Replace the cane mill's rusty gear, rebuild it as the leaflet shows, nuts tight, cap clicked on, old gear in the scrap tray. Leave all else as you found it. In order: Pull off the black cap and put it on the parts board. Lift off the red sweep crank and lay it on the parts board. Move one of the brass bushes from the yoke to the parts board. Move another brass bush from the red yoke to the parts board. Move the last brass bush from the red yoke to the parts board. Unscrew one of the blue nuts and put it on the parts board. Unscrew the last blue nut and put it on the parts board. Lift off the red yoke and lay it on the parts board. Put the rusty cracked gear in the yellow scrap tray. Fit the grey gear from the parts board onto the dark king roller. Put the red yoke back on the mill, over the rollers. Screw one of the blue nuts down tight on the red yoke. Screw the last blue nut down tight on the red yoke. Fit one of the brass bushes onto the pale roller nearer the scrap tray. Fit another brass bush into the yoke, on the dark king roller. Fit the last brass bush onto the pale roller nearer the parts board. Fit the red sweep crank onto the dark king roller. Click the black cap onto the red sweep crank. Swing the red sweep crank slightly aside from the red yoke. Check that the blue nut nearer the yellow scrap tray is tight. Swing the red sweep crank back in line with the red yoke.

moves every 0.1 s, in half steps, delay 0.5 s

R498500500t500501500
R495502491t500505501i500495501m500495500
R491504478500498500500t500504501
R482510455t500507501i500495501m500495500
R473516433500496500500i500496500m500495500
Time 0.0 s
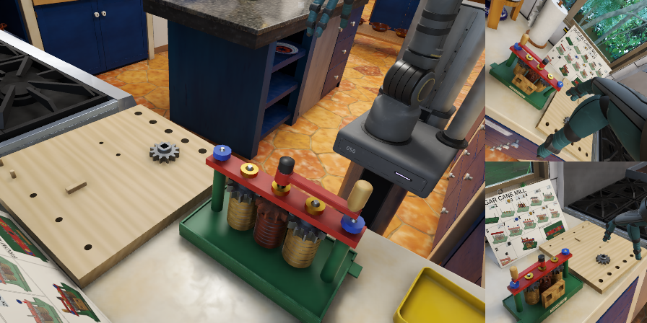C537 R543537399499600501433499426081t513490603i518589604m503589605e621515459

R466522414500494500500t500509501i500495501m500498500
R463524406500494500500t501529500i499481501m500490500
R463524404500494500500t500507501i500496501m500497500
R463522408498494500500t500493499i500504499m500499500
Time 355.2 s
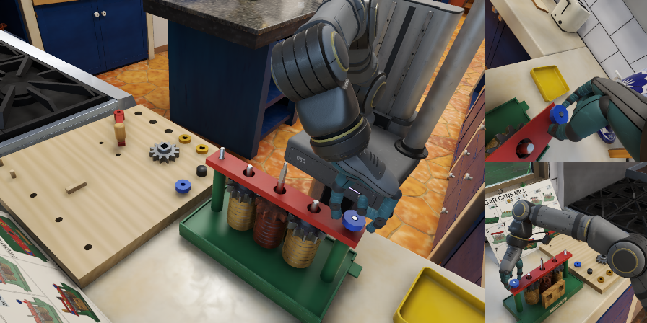C537 R545577325500600498592499461021t513516605i513562606m505537561e552536403

hold
R500498502500506500500
R500498502500526500500
R500498502500548500500
R500498502500562500500
R500498502500570500500
R498500502500574500500
R500500502500576500500
R500498502500576500500
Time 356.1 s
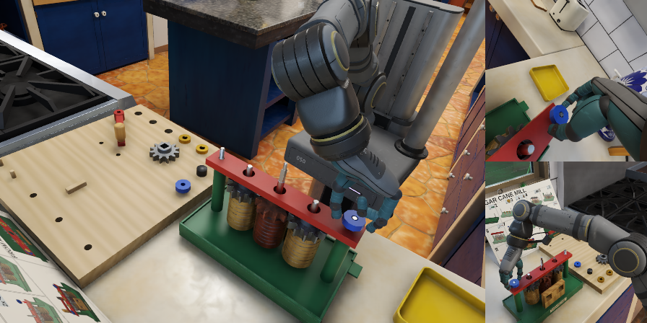C537 R545577325500600498590499457020t513516605i513562606m505537562e552534404

R500498502498574500500
R498498502498574500500
R500498502500574500500
R498498502500576500500
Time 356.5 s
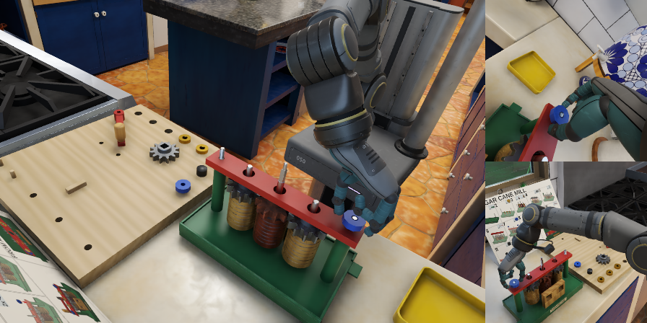C537 R546577325499600499566500425020t513516605i513562606m505537562e558525413

R500498500500576502500
R500500500500572500500
R500498500500568500500
R498498500500566500500
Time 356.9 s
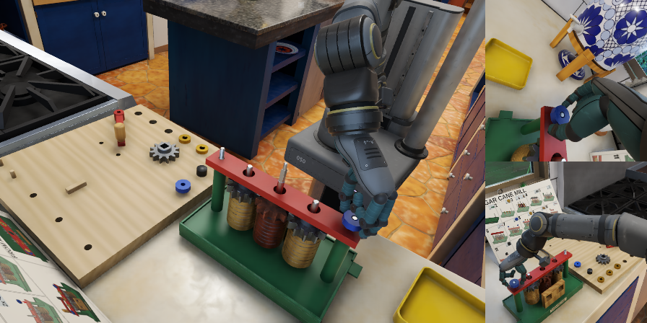C537 R546577325499600499525499403020t513516605i513562606m505537562e567520420

R498498500500566500500
R498500500500568500500
R498500500500572500500
R498500500500576502500
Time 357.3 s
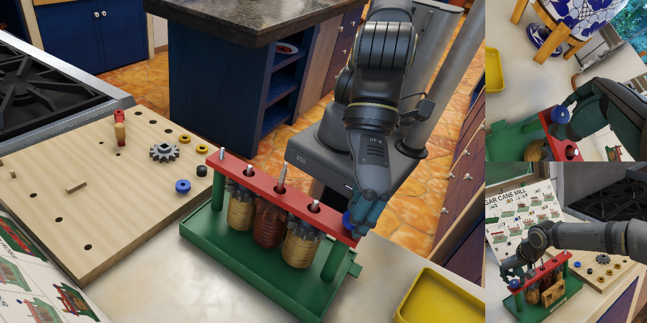C537 R546577325498600500480500402020t513516605i513562606m505537562e574517424

R496498499500578502500
R496498499500578500500
R496498499500576500500
R498500500500576500500
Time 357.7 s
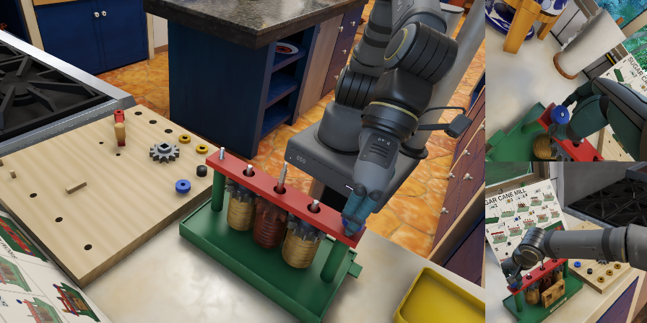C537 R546577325499600501443500418020t513516605i513562606m505537562e576517423

R498500500500576500500
R500500500500576500500
R500500500500574500500
R500500500502574500500
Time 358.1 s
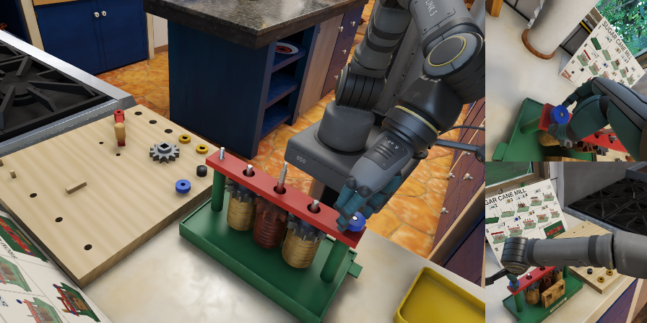C537 R546577325499600501412500452020t513516605i513562606m505537562e578519417

R498500502502568500500
R498502502502546500500
hold
hold
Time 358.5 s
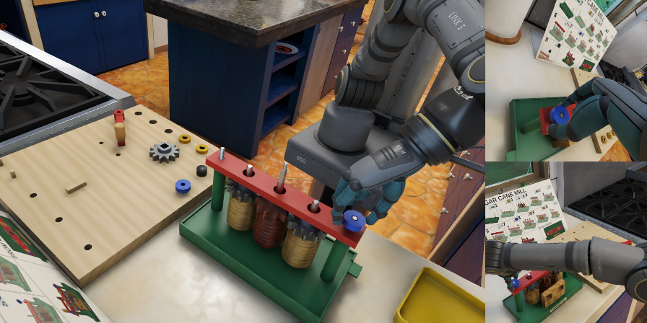C537 R546577324500600501400500491020t513516605i513562606m505537562e578524406

hold
R498498502
hold
hold
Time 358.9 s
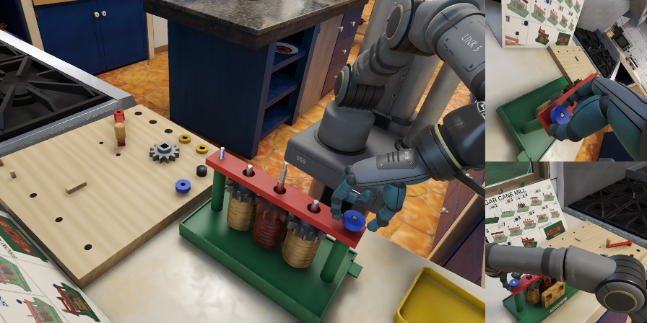C537 R546577324500600502407500537020t513516605i513562606m505537562e578533395

hold
Rt500504500i500495499
Rt500505500i500493499
hold
Rt500504500i499500500
Ri500497499
Rt500507498i501493498m500500498
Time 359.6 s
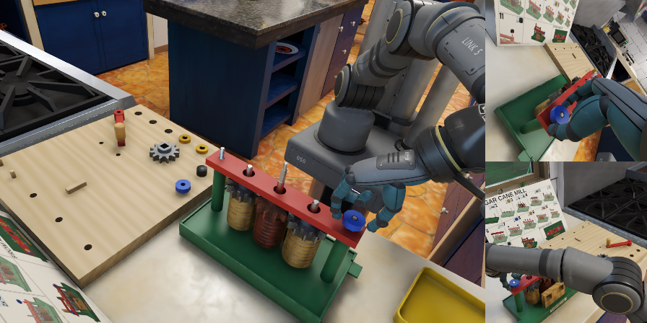C537 R546577324500600502408500539020t513516605i513562606m505537562e578533395

Rt500510497i501488497m500500497
hold
Rt500510498m500500497
Ri502489498
Rm500500497
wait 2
Rm500500498
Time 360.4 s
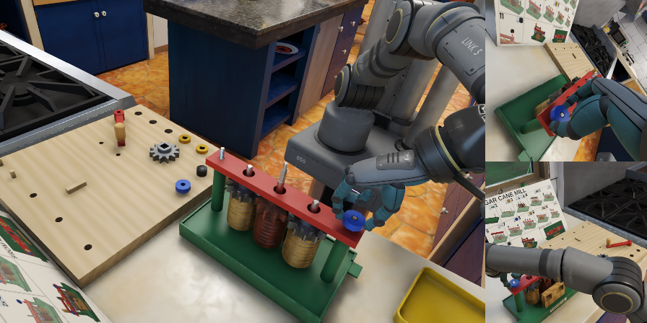C537 R546577324500600502408500539014t513521604i512557605m505537559e578533395

hold
hold
Rm500500498
hold
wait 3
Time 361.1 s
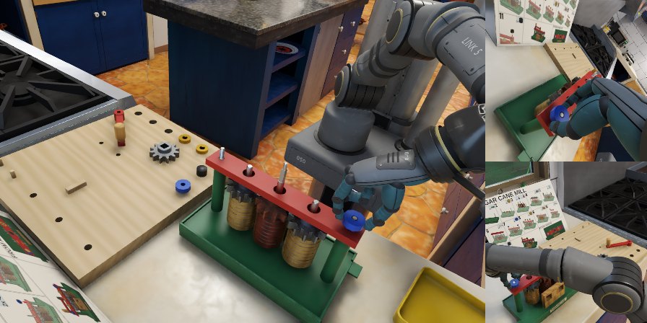C537 R546577324500600502408500539014t513521604i513557605m505537555e578533395

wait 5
R500500502498494500500
R498500502498472500500
R498498502500448500500
R498498502500430500500
R500498500500424500500
R500500502500416500500
R500498502500412500500
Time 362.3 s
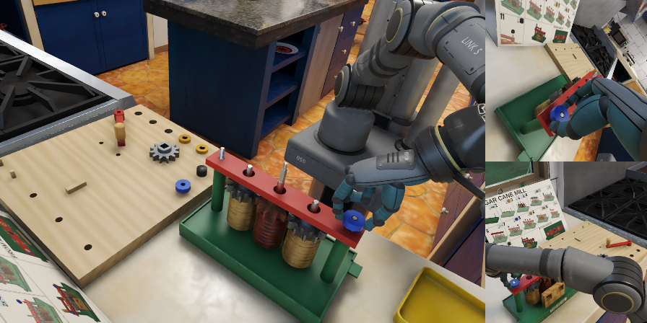C537 R546577324500600502408500538014t513521604i513557605m505537553e578533395

R500498502500406500500
R500498500498404498500
R500498502498404498500
R498498502498406498500
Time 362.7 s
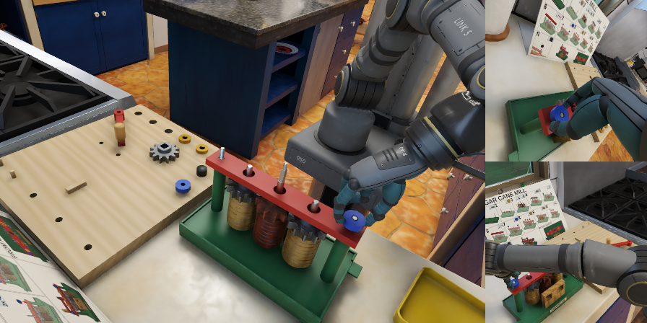C537 R546577324499600502400499497014t513521604i513557605m505537553e579525405

R498498500498416500500
R498498500500426500500
R498498500500434500500
R498498500500436500500
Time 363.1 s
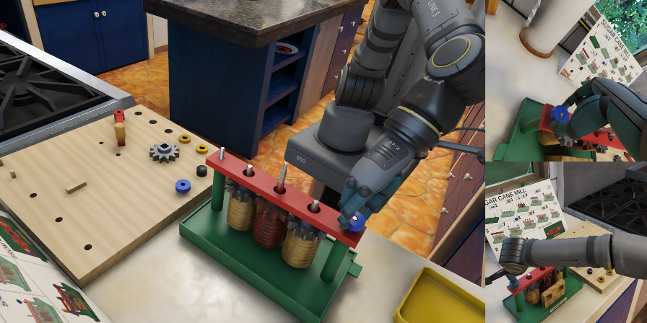C537 R546577325499600502418500443013t513521604i513558605m505537553e578519417

R498498502500430500500
R498498502500418500500
R498498502500408500500
R498498500498402498500
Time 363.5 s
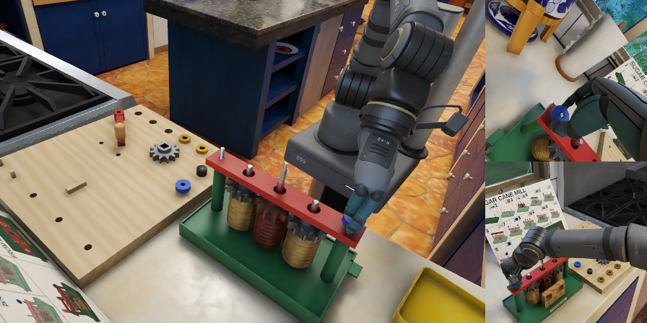C537 R546577325498600501451500413013t513521604i513558606m505537553e576517424

R498498500498402498500
R498498500500400498500
R498498500500406500500
R498500502500414500500
